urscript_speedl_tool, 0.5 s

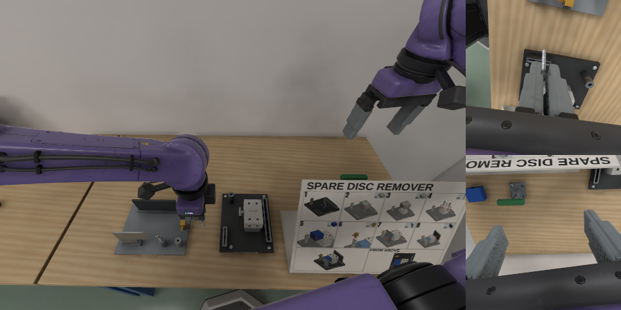R 297 275 310, 0 100 0, -99 0 -14, 94. L -84 462 206, 0 100 -1, 2 1 100, 9. Base. Camera 658, 0 76 65, 100 0 0

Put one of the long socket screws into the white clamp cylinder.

speedl(in_tool([0.000, 0.000, 0.000, 0.00, 0.00, 0.00]), a=5) # right
rq_move(0) # right
speedl(in_tool([-0.136, 0.029, 0.004, 0.00, 0.00, 0.00]), a=5) # left
rq_move(255) # left
set_base([0.000, 0.000, 0.000])
